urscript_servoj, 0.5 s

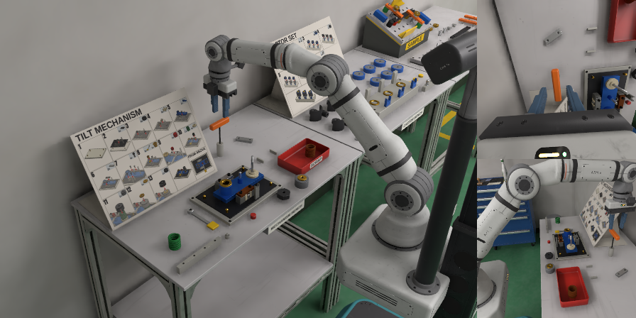R joints -5 40 58 0 83 -80, 714 54 176, 0 0 -100, -100 9 0, 39. Torso joints 404. Camera -320 1263 1081, 51 -64 -57, -78 -62 0
servoj([-0.0821, 0.6898, 1.0061, 0.0010, 1.4427, -1.3975])
rq_move(165)
set_torso([0.404])

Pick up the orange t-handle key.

servoj([-0.0818, 0.6934, 1.0337, 0.0013, 1.4116, -1.4067])
